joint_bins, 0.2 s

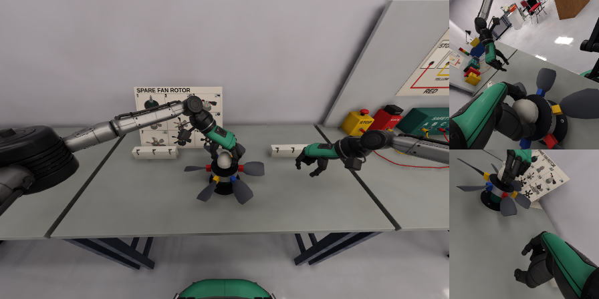R joints 110 78 -124 106 106 -37 -28, 468 -299 102, -1 0 -100, 70 71 -1, 20, tips 15 23 124, 16 71 126, 6 44 74, -10 40 66, -21 39 60. L joints 83 29 -85 80 112 -66 -59, 488 1 131, 0 0 -100, 22 98 0, 47, tips 16 -15 125, 24 -77 126, 6 -77 125, -10 -43 56, -22 -42 51. Torso joints 296. Base. Head 0 39. Camera 117 1 536, 73 0 -69, 0 -100 0

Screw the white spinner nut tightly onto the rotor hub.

128 128 128 128 128 128 128 52 128 128 128 128 128 128 128 128 128 128 128 128 128 128 128 127 115 133 107 136 103 90 85 127 128 128 128 128 128 128 127 129 128 128 128 128 128 128 128 128 128 128 128 128
